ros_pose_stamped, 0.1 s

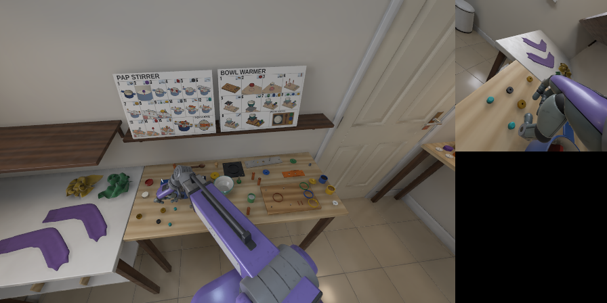R 582 210 90, 1 0 -100, 29 96 0, 15, tips 17 24 104, 17 71 105, 7 37 87, -9 31 78, -18 32 70. Base. Camera 31 136 892, 66 -31 -69, -43 -90 0
pose: {position: {x: 0.5821, y: 0.2101, z: 0.0899}, orientation: {x: 0.148, y: 0.989, z: -0.001, w: 0.003}}
gripper: {position: 0.0146}
thumb: {thumb_x: 0.0170, thumb_y: 0.0243, thumb_z: 0.1044}
index: {index_x: 0.0173, index_y: 0.0712, index_z: 0.1048}
middle: {middle_x: 0.0066, middle_y: 0.0365, middle_z: 0.0868}
ring: {ring_x: -0.0088, ring_y: 0.0315, ring_z: 0.0785}
little: {little_x: -0.0182, little_y: 0.0322, little_z: 0.0703}
base: {forward: 0.0000, left: 0.0000, turn_left: 0.000}

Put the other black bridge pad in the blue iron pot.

pose: {position: {x: 0.5683, y: 0.2478, z: 0.0835}, orientation: {x: 0.071, y: 0.997, z: -0.001, w: 0.000}}
gripper: {position: 0.0141}
thumb: {thumb_x: 0.0169, thumb_y: 0.0239, thumb_z: 0.1048}
index: {index_x: 0.0173, index_y: 0.0711, index_z: 0.1047}
middle: {middle_x: 0.0062, middle_y: 0.0363, middle_z: 0.0865}
ring: {ring_x: -0.0088, ring_y: 0.0315, ring_z: 0.0772}
little: {little_x: -0.0179, little_y: 0.0325, little_z: 0.0711}
base: {forward: 0.0002, left: 0.0000, turn_left: 0.000}
